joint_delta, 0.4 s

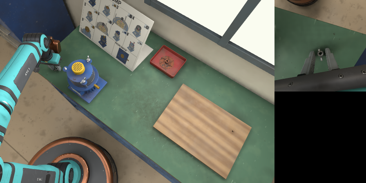R joints -18 -2 115 0 67 10, 584 171 16, 0 0 -100, -14 99 0, 28. Camera 226 -367 922, 36 8 -93, 27 -96 2

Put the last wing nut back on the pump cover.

R500500501500499500472
